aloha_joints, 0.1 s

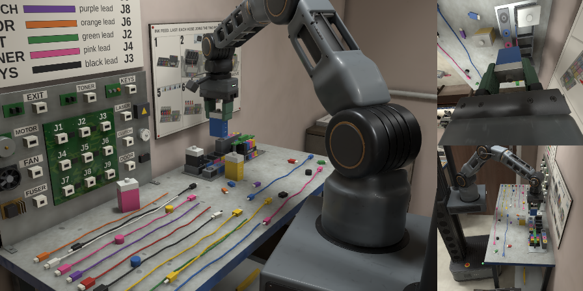R joints 36 37 78 0 65 61, 495 -317 1021, 0 0 -100, 99 -13 0, 44. Torso joints 530. Base. Camera 4 690 1301, 42 -85 -32, -90 -44 0
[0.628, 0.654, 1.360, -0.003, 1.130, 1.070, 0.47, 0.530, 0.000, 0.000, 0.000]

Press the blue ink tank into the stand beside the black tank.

[0.579, 0.777, 1.224, -0.003, 1.143, 1.153, 0.36, 0.530, 0.000, 0.000, 0.000]
